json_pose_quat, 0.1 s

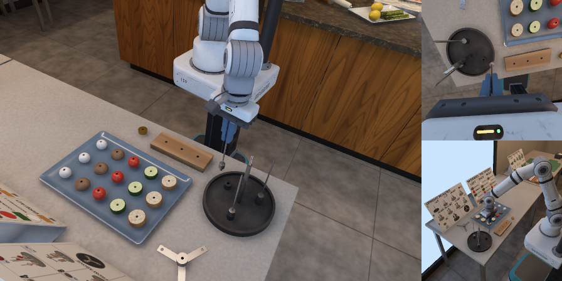R 429 302 194, 0 -1 -100, 0 -100 1, 3. Base. Camera 931 534 708, -63 -35 -70, -57 82 10
{"arm": {"position": [0.429, 0.302, 0.194], "rotation": [0.003, 1.000, -0.001, -0.002], "gripper": 0.003}, "base": [0.000, 0.000, 0.000]}

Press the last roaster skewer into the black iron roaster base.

{"arm": {"position": [0.431, 0.327, 0.186], "rotation": [0.001, 1.000, 0.000, -0.001], "gripper": 0.000}}
